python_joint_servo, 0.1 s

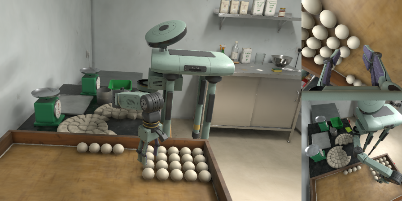R joints -63 107 -80 56 -78 111 -11, 201 611 117, -1 -8 -100, 72 69 -6, 64. Torso joints 618. Base. Camera 216 1521 717, -1 -93 -36, -100 -1 6
arm.servo_j([-1.097, 1.870, -1.399, 0.970, -1.358, 1.940, -0.195])
arm.gripper.move(0.064)
torso.move(0.618)
base.move(0.000, 0.000, 0.000)

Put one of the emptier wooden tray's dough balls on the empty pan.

arm.servo_j([-1.105, 1.875, -1.436, 0.986, -1.397, 1.940, -0.215])
